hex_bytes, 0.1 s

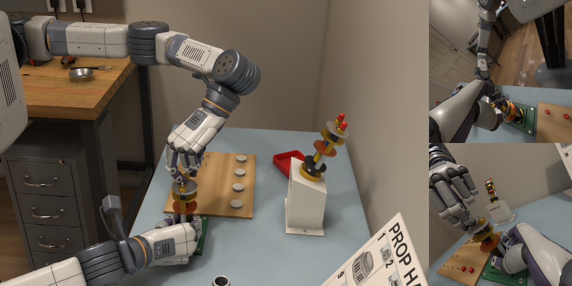R -57 611 744, 15 35 92, 99 -12 -12, 8, tips 22 30 124, 17 63 125, 6 43 72, -10 40 64, -21 39 58. L -52 510 770, -1 100 -1, 81 1 58, 10, tips 15 -34 124, 24 -60 125, 7 -60 125, -9 -42 56, -22 -42 51. Base. Camera 1475, 0 50 87, 100 -1 0

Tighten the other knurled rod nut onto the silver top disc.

800800800800800800E9D8008008008008008008008008008008008008008008008048027F8801810610DD8800800800800800800800800800800800800800800800800800800
